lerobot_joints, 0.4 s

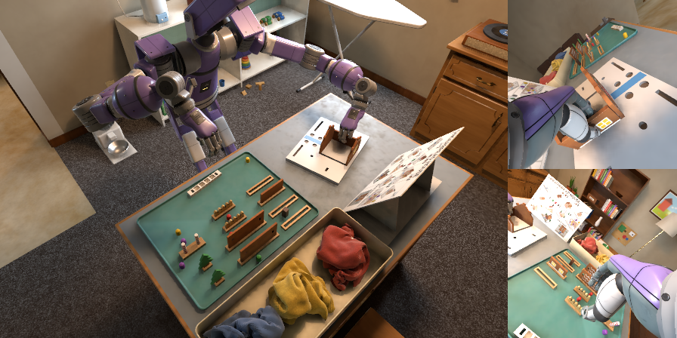R joints 115 71 -61 124 -99 82 -142, 465 -236 1092, 0 0 -100, 97 26 0, 41, tips 15 19 124, 21 75 126, 4 75 126, -13 75 122. L joints 86 53 -51 60 104 -76 -78, 576 348 869, 8 0 -100, -30 95 -2, 4, tips 15 -37 125, 24 -56 125, 7 -56 125, -10 -43 56. Torso joints 405. Base. Camera 1129 -558 1816, -52 39 -76, 61 79 -1
{"right_j1.pos": 115.1, "right_j2.pos": 71.4, "right_j3.pos": -61.2, "right_j4.pos": 124.4, "right_j5.pos": -98.7, "right_j6.pos": 82.5, "right_j7.pos": -142.5, "right_grip.pos": 42, "right_thumb_x.pos": 14.6, "right_thumb_y.pos": 19.3, "right_thumb_z.pos": 124.3, "right_index_x.pos": 21.4, "right_index_y.pos": 75.0, "right_index_z.pos": 125.8, "right_middle_x.pos": 3.6, "right_middle_y.pos": 74.7, "right_middle_z.pos": 125.6, "right_ring_x.pos": -12.8, "right_ring_y.pos": 75.1, "right_ring_z.pos": 121.7, "left_j1.pos": 86.0, "left_j2.pos": 52.8, "left_j3.pos": -51.4, "left_j4.pos": 59.9, "left_j5.pos": 103.7, "left_j6.pos": -75.9, "left_j7.pos": -78.0, "left_grip.pos": 4, "left_thumb_x.pos": 15.1, "left_thumb_y.pos": -36.8, "left_thumb_z.pos": 124.9, "left_index_x.pos": 24.0, "left_index_y.pos": -56.0, "left_index_z.pos": 125.5, "left_middle_x.pos": 7.0, "left_middle_y.pos": -56.0, "left_middle_z.pos": 125.4, "left_ring_x.pos": -10.0, "left_ring_y.pos": -43.0, "left_ring_z.pos": 55.8, "t1.pos": 405.0, "forward.pos": 0.0, "left.pos": 0.0, "turn_left.pos": 0.0}

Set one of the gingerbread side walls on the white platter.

{"right_j1.pos": 115.1, "right_j2.pos": 71.4, "right_j3.pos": -61.2, "right_j4.pos": 124.4, "right_j5.pos": -98.7, "right_j6.pos": 82.5, "right_j7.pos": -142.5, "right_grip.pos": 42, "right_thumb_x.pos": 14.8, "right_thumb_y.pos": 19.1, "right_thumb_z.pos": 124.3, "right_index_x.pos": 21.4, "right_index_y.pos": 75.0, "right_index_z.pos": 125.8, "right_middle_x.pos": 3.7, "right_middle_y.pos": 74.3, "right_middle_z.pos": 125.6, "right_ring_x.pos": -12.8, "right_ring_y.pos": 75.2, "right_ring_z.pos": 121.7, "left_j1.pos": 85.9, "left_j2.pos": 52.8, "left_j3.pos": -51.5, "left_j4.pos": 59.9, "left_j5.pos": 103.7, "left_j6.pos": -75.9, "left_j7.pos": -78.0, "left_grip.pos": 15, "left_thumb_x.pos": 15.1, "left_thumb_y.pos": -30.4, "left_thumb_z.pos": 124.9, "left_index_x.pos": 23.8, "left_index_y.pos": -63.3, "left_index_z.pos": 125.6, "left_middle_x.pos": 7.0, "left_middle_y.pos": -62.2, "left_middle_z.pos": 125.4, "left_ring_x.pos": -10.0, "left_ring_y.pos": -41.9, "left_ring_z.pos": 57.8, "t1.pos": 405.0, "forward.pos": -0.1, "left.pos": -0.2, "turn_left.pos": 0.0}
